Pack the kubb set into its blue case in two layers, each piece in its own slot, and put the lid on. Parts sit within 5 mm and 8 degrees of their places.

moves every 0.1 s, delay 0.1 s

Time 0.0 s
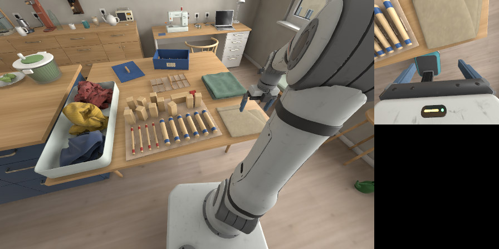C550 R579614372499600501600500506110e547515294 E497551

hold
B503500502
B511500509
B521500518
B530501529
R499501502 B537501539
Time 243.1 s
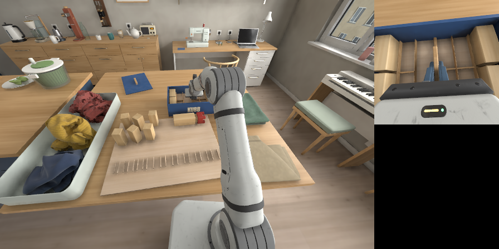C545 R506636457492576564599501511010e526547339 E503546

R500503500500500500500
hold
R499490499
R500474500
R498458496497503503500
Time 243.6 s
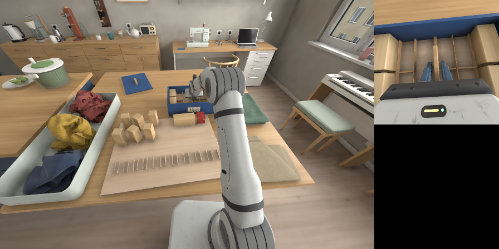C545 R506636457492576564599501511022e526547339 E503546

R495449488492508509500
R489452476487512515540
R483463462484515519540
R479476453482518521540
R477487450480519521540
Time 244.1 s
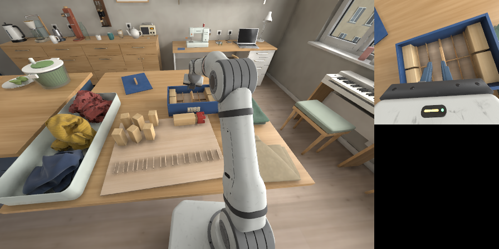C545 R501613447486584552598521494026e528538329 E503546

R477494451479518520532
R477498452479518520500
R478500453479519520500
R478502453479519520500
R477504454478519520500
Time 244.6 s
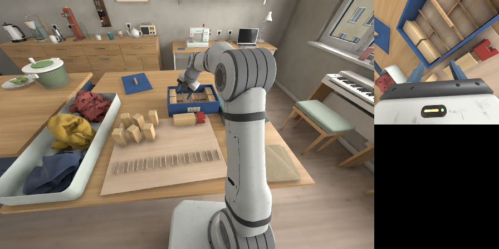C545 R490609422467590527576543451067e529529319 E503546

R476506455478518519500
R476510457478518519500
R475513457478519519500
R473517457477519518500
R472522457477518518500
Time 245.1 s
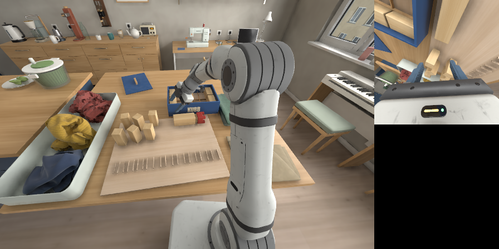C545 R477613398442581508538535414067e530525311 E503546

R471528459478518518500
R471533462480518517500
R475531468484514513500
R483523479490509509500
R492513489495504505500
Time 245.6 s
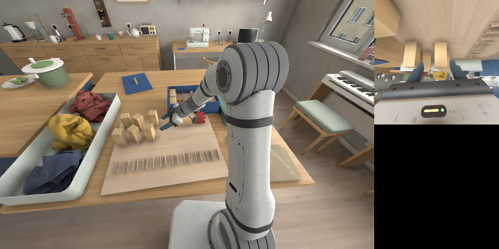C545 R463627377422562502501505400067e527526312 E503546

R497507495497501502500
hold
R499500500
hold
R500500500
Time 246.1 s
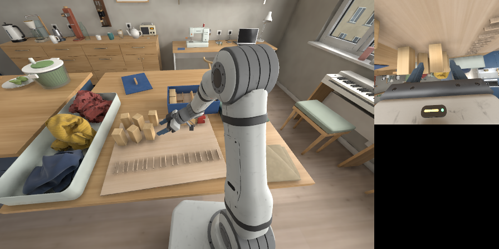C545 R460631374419559502497500400067e526527314 E503546

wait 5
R500500500
hold
hold
R492512501
R484524502
R479528503
R479523502
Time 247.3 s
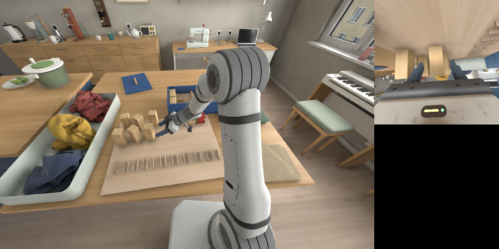C545 R457636375419559502498500400067e523530318 E503546

R481517501
R484513500500500500460
R491507500500500500460
R497502500500500500460
R500500500501500500460
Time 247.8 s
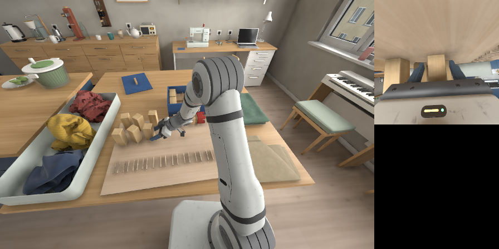C545 R448645375419559502498500400059e517536324 E503546

R500500500500500500460
R500500500500500500490
R500500500500500500490
R500500500500500500490
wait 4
R500482500503498499500
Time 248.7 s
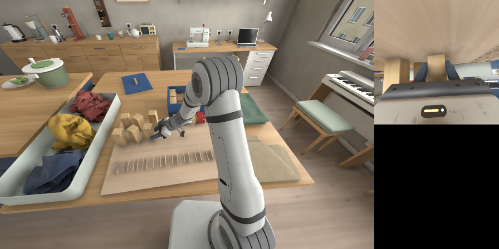C545 R448645375419559502498500400044e517536324 E503546

R501462501506495498500
R504445504512490496500
R507439510516486494500
R513441521520483492500
R521448531522482490500
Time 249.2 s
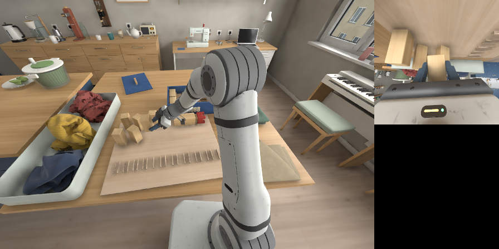C545 R449625377422563501512516402044e522527312 E503546

R528461542523481489500
R532474549524481488500
R534487553524482487500
R535496554524482485500
R535500554524482484500
